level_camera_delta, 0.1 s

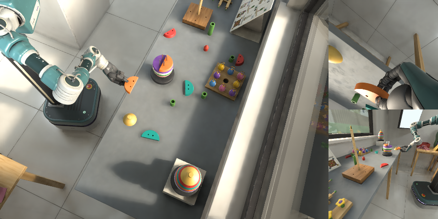R -160 1193 641, 92 4 -39, -4 100 1, 9, tips 15 33 124, 23 57 125, 6 57 125, -10 43 56, -22 42 51. Base. Camera 2061, 3 93 38, 100 -4 0

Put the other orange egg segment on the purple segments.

R522462515499501500491t502521492i498489496m499490496r500500500l500500500
